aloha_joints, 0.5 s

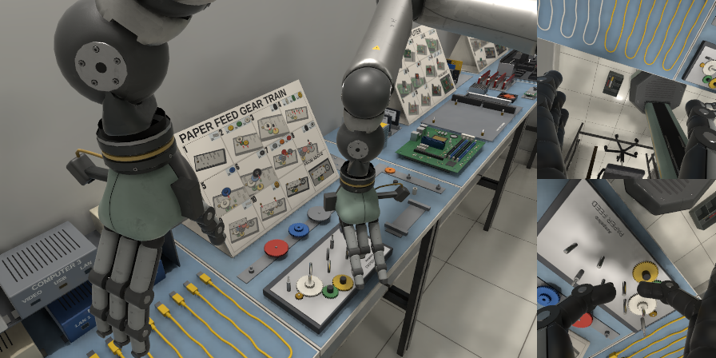R joints 101 13 -110 117 -69 2 63, 393 -21 893, -1 0 -100, -63 77 0, 20, tips 0 -20 129, 23 96 135, 0 18 131, -23 102 129. L joints -18 145 19 113 -56 42 -125, 474 341 1121, 0 0 -100, 0 -100 0, 126, tips 0 76 145, 23 -74 147, 0 -74 147, -23 -74 147. Torso joints 730. Base. Camera 233 533 1426, 44 -71 -55, -87 -49 -5
[-0.321, 2.527, 0.323, 1.974, -0.973, 0.726, -2.179, 1.00, 0.000, 0.076, 0.145, 0.023, -0.074, 0.147, 0.000, -0.074, 0.147, -0.023, -0.074, 0.147, 1.767, 0.235, -1.921, 2.046, -1.212, 0.036, 1.096, 0.16, 0.000, -0.020, 0.129, 0.023, 0.096, 0.135, 0.000, 0.018, 0.131, -0.023, 0.102, 0.129, 0.730, 0.000, 0.000, 0.000]

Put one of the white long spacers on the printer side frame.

[-0.322, 2.527, 0.324, 1.974, -0.973, 0.725, -2.179, 1.00, 0.000, 0.076, 0.145, 0.023, -0.074, 0.147, 0.000, -0.074, 0.147, -0.023, -0.074, 0.147, 1.767, 0.234, -1.921, 2.045, -1.212, 0.036, 1.097, 0.80, 0.000, -0.067, 0.147, 0.023, 0.101, 0.130, 0.000, 0.065, 0.148, -0.023, 0.103, 0.129, 0.730, 0.000, 0.000, 0.000]
